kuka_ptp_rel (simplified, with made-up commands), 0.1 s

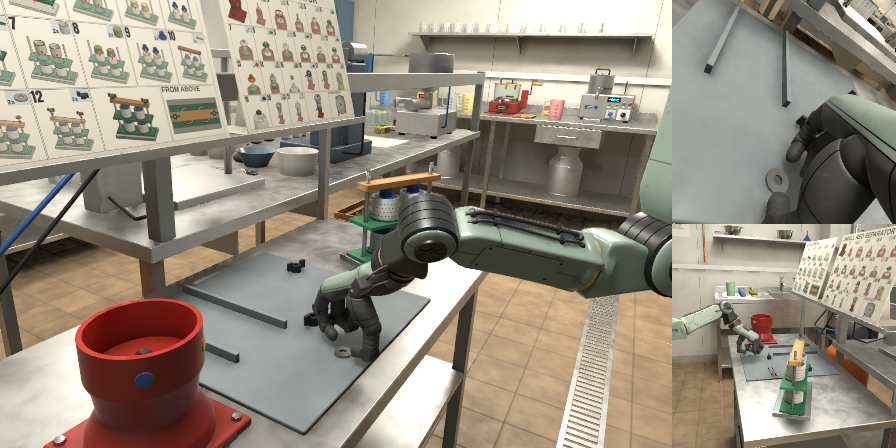R joints -19 -3 106 -31 -83 57, 525 53 17, 0 0 -100, 77 -64 0, 23, tips 22 27 129, 23 85 130, 8 52 90, -14 48 80. Torso joints 680. Base. Camera 424 715 442, 17 -93 -31, -98 -19 4

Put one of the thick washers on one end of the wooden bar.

PTP_REL {A1 -0.04, A2 -0.04, A3 -0.28, A4 -0.04, A5 0.25, A6 0.20}
GRIP(23.0)
